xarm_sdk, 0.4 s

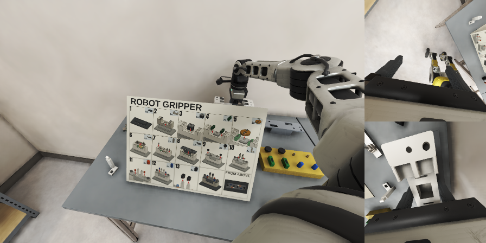R 485 -562 73, 0 0 -100, 76 -65 0, 56. L 299 300 363, 0 0 -100, 0 -100 0, 110. Base. Head -31 41. Camera 112 -44 505, 64 -39 -66, -52 -85 0
right.set_servo_cartesian([484.6, -562.1, 72.6, 179.8, -0.1, 49.1])
right.set_gripper_position(432)
left.set_servo_cartesian([299.2, 299.8, 362.7, 180.0, 0.0, 0.0])
left.set_gripper_position(850)
base.move(0.0, 0.0, 0.0)
head.move(-31.4, 41.2)

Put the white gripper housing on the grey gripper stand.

right.set_servo_cartesian([485.4, -560.8, 64.1, 179.7, 0.3, 49.6])
right.set_gripper_position(354)
left.set_servo_cartesian([299.0, 300.1, 362.6, 179.9, 0.0, 0.0])
